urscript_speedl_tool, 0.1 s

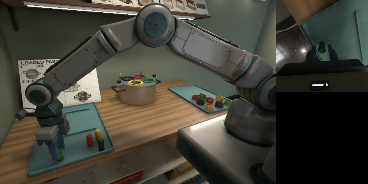R -266 386 386, 0 100 0, -10 0 100, 36. Base. Camera 1308, 1 38 93, 100 -2 0

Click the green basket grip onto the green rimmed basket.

speedl(in_tool([0.000, 0.000, 0.000, 0.00, 0.00, 0.00]), a=5)
rq_move(172)
set_base([0.000, 0.000, 0.00])
